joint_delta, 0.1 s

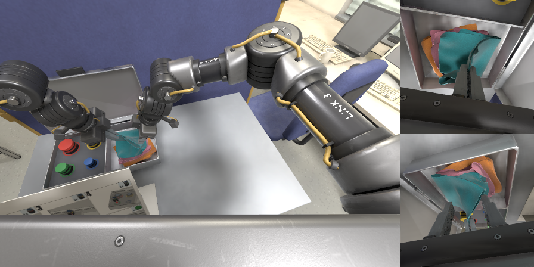R joints 95 -13 -104 87 -46 -4 86, 441 226 122, 6 51 -86, -96 -20 -19, 50. L joints 109 60 -120 132 -60 -11 81, 434 326 117, 23 -16 -96, 95 23 19, 3. Torso joints 717. Base. Head 0 56. Camera 121 0 601, 56 0 -83, 0 -100 0

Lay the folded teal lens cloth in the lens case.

R497499498501501496500500 L499498500500500499501502 B500500500
